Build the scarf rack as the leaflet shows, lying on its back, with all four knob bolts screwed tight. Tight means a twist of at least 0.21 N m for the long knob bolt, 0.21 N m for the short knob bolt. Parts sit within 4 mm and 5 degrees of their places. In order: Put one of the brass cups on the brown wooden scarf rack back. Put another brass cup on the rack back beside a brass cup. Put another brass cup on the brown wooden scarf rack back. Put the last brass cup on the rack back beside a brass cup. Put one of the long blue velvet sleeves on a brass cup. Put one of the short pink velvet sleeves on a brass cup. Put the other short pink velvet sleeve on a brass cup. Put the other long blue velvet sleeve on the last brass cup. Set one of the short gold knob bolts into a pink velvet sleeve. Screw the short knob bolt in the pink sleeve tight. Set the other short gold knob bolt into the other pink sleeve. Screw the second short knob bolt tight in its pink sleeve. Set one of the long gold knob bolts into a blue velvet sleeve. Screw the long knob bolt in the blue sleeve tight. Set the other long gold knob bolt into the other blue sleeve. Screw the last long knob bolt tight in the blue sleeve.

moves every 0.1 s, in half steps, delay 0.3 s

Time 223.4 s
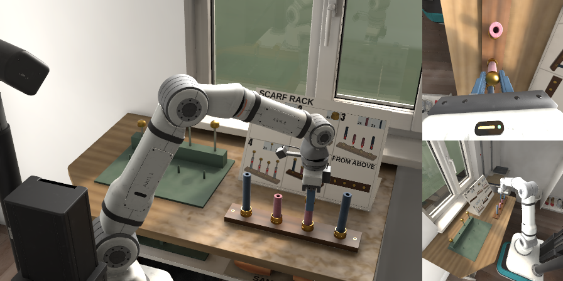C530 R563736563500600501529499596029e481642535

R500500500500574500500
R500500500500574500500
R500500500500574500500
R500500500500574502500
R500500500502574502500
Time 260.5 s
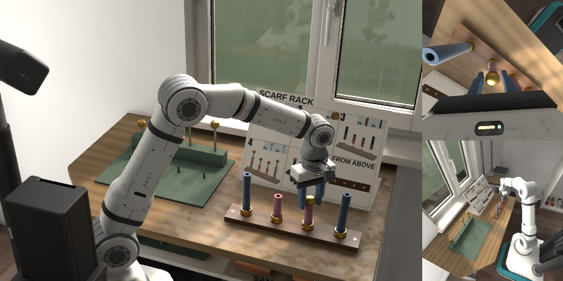C530 R562736563500600501407501463045e481642535

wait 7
R500478500500500500509
R500454500
R498428502
R492414505
R477424516500504500500
R457448531500508500500
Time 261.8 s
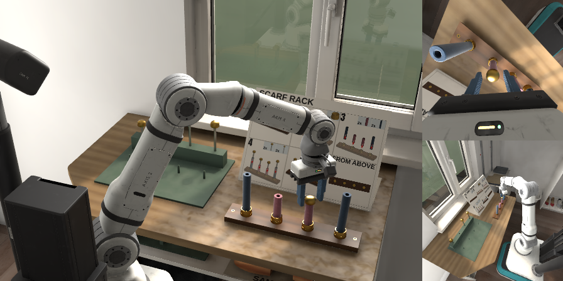C530 R562731563500600501407501462053e479641534

R440476549500510500500
R425492562500512500500
R418498568500514500500
R416500567500516502500
R418500566500516502500
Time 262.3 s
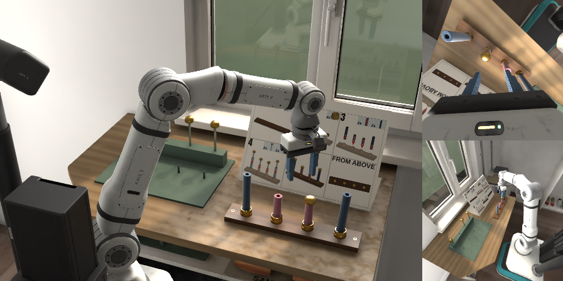C530 R554715569501600501406501467055e469636534

R420500566500514502500
R418502566502514500500
R417504563502514500500
R417504563500514502500
R418502566500514502500
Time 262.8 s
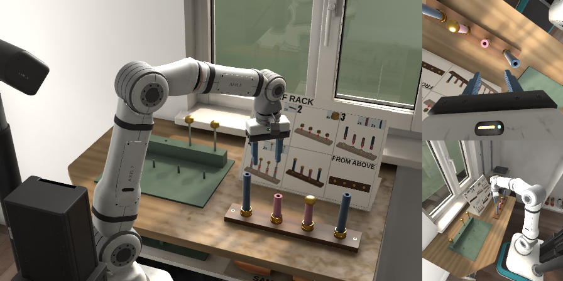C530 R529715589501600500402501482055e456633535

R418504566502514502500
R419502564502514500500
R419502564500514500500
R416502565500514502500
R418502566502514502500
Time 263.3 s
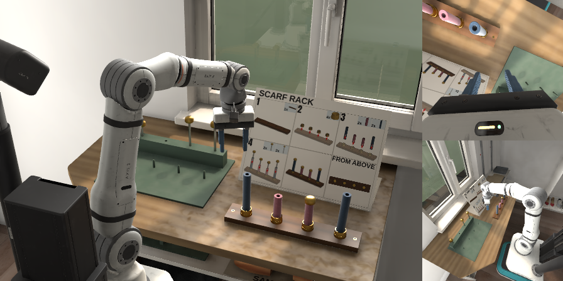C530 R507716606501600500400501495055e449632537

R418502566502514502500
R418500566500514502500
R418500566500514502500
R419498564502514500500
R419498564502514500500
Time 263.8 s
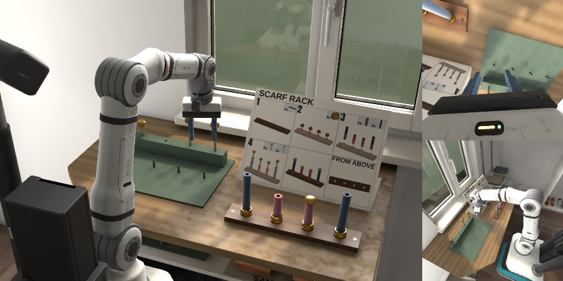C530 R485717624501600500400501508055e446633544

R416500565500514502500
R416502565500514502500
R419502564500514500500
R421502564502514500500
R422506568502514502500
